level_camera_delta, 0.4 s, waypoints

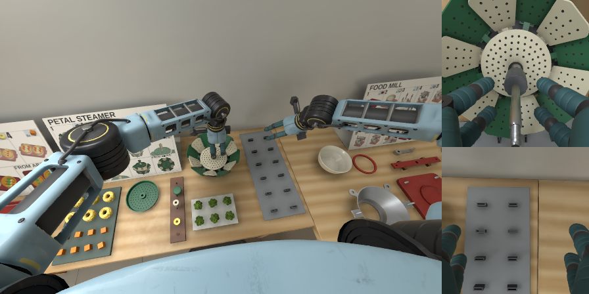R 247 531 414, -8 91 42, 98 0 19, 112, tips 18 -66 131, 19 65 131, -19 65 132, -19 -65 131. L -17 580 368, 0 100 -1, -12 1 99, 44, tips 19 30 131, 19 -30 131, -19 -29 131, -19 30 131. Base. Head -9 57. Camera 705, 0 84 54, 100 0 0

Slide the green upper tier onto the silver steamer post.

R500500500500500500500t500500500i500501500m500500500r500500500 L499471491500560499499t500500500i500500500m500500500r500499500 B500500500 E500500
